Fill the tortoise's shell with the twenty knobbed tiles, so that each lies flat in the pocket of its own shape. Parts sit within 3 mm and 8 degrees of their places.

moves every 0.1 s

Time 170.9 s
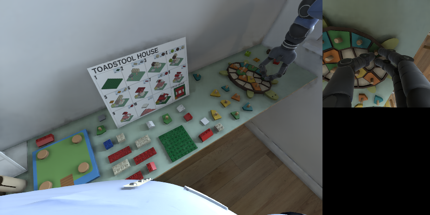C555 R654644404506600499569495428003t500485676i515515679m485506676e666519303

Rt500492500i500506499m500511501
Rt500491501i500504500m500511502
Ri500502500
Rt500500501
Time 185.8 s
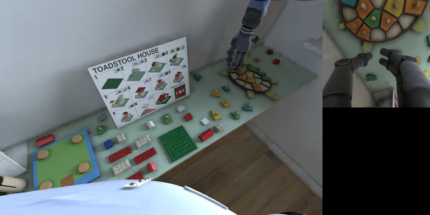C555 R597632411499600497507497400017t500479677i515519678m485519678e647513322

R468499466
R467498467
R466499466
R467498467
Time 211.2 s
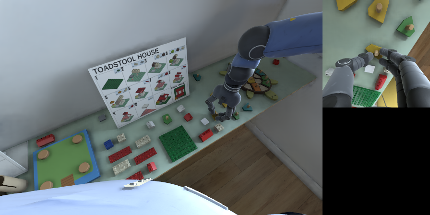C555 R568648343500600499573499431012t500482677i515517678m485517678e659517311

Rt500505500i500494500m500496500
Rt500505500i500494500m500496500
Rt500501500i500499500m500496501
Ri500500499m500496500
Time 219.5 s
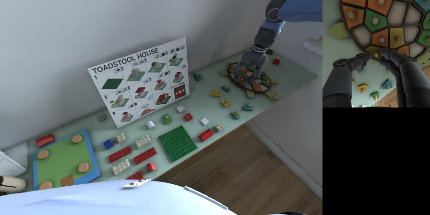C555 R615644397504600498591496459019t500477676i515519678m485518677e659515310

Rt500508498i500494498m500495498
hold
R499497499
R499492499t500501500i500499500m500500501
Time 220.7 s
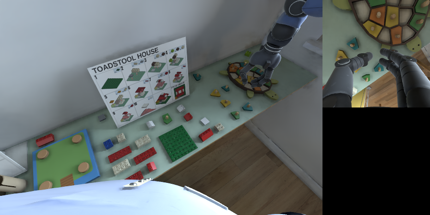C555 R614632378503600500596497474017t500479677i515519678m485519678e667507295

R496500456499489502500
R497500455499489502500e519503470
R498502458499490501500
R497505464499492501500
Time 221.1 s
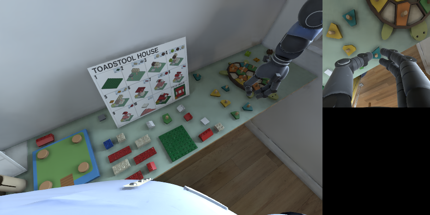C555 R613633360501600500599499489017t500479677i515519678m485519678e675507283

R497510473499494501500
R498513484499496501500
R499512491499498500500
R499509496499499500500
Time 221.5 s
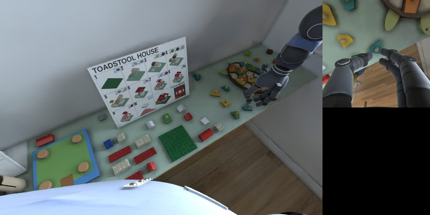C555 R613639354500600499600500494017t500479677i515519678m485519678e678511279

R499506499
R499504500
R499502499
Re500499500
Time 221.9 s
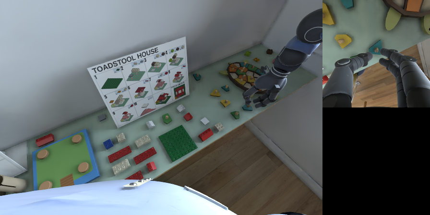C555 R613641354500600499600500494017t500479677i515519678m485519678e678513280

hold
hold
hold
R499501500
R500504500
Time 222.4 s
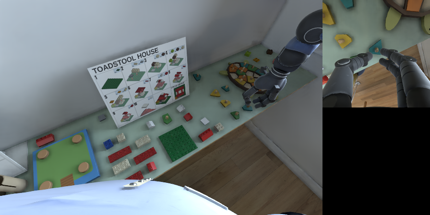C555 R613641354500600499600500494017t500479677i515519678m485519678e678512280

R500507500
R499509499
R498509499
R499507499e504514500
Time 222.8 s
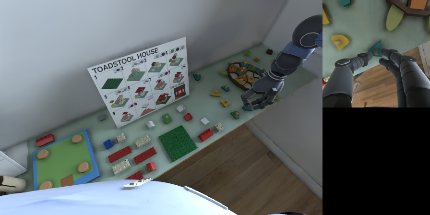C555 R613646354500600499600500494017t500479677i515519678m485519678e678514281

R499504500e506517498
R499503499e506516498
hold
hold
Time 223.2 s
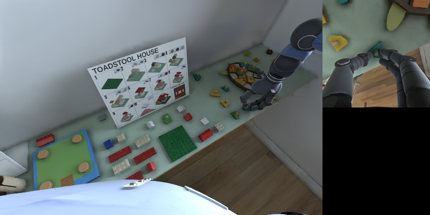C555 R613648354500600499600500494017t500479677i515519678m485519678e679520281

hold
Rt500506500i500495500m500495500
hold
Rt500506500i500495500m500495500
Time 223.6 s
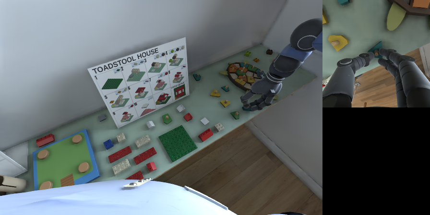C555 R613648354500600499600500494009t500484677i515515678m485515678e680520281

Rt500506500i500495500m500495500
Rt500506500i500495500m500495500
Rt500500499i500499499m500495500
Rm500495500
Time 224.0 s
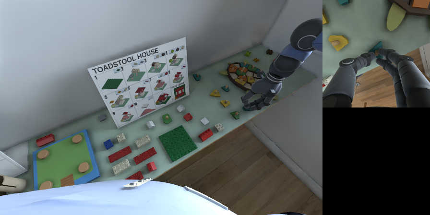C555 R613648354500600499600500494003t500486677i515514679m485510678e680520281

Rt500505498i500495498m500499499
Rt500509497i500493498m500498498
Rt500511497i500492498m500497498
Ri500491497
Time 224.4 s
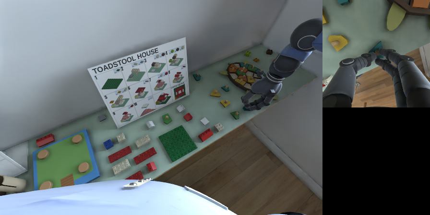C555 R613648354500600499600500494000t500489676i515515679m485507676e680520281

Rt500508497
Rt500507497i500489496
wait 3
R499494499
R499488499
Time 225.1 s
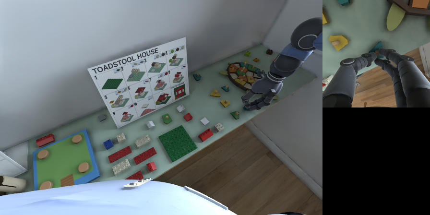C555 R613646354500600499600500494000t500489677i515515679m485506676e680519281

R499482500500501500500
R499479500500504500500
R499480501500510500500
R499482502500515499500
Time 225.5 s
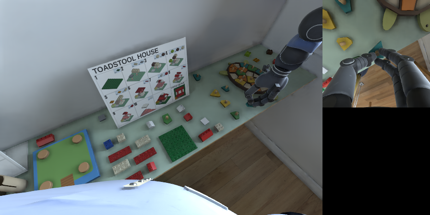C555 R613639355500600499599500484000t500489677i515515679m485506676e680517279

R500484504500517499500
R501485506500518500500
R502488508500518500500e498497501
R502491509500518500500
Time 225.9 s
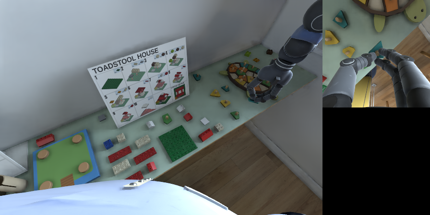C555 R614633358500600499591500459000t500489677i515515679m485506676e679514279

R502494511500518500500
R502495511500518499500
R502497511500518499500
R502497511500518500500e497501506
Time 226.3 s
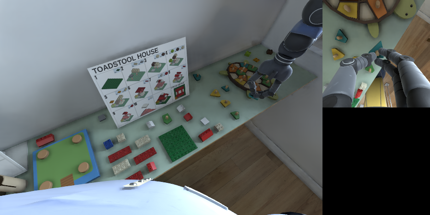C555 R615632363500600499577499436000t500489677i515515679m485506676e678514281

R502498510500518500500
R502498510501517499500
R502499509501517499500
R502499510500518500500
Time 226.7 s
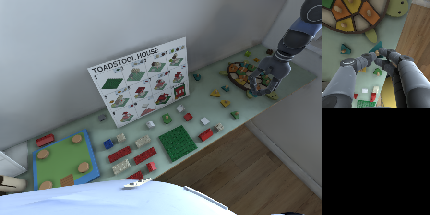C555 R617632367500600499557499418000t500489677i515515679m485506676e677515283

R502498510500518500500
R502498510500518500500e498502505
R502498510501518499500
R502498510501518499500
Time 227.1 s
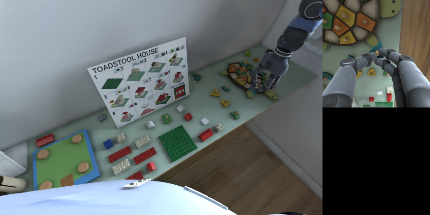C555 R618632372500600499533499406000t500489677i515515679m485506676e676515286

R502498509500518500500
R502498509500518500500
R502498510501518500500
R502499510501518499500e497502506
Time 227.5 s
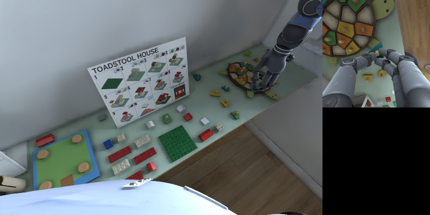C555 R620632376500600500506500400000t500489677i515515679m485506676e675517288

R502499510500518499500
R501498510500517500500e494495508
R502498510500517500500e493489507
R503498509501518500500
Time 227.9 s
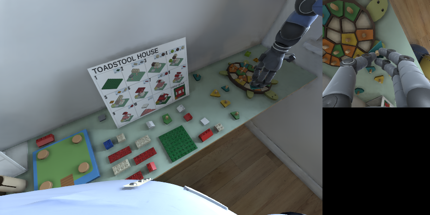C555 R621632381500600499480499402000t500489677i515515679m485506676e673514291

R503498510501518500500
R503499511500518500500
R502499512500518499500e494502510
R502499512500518499500
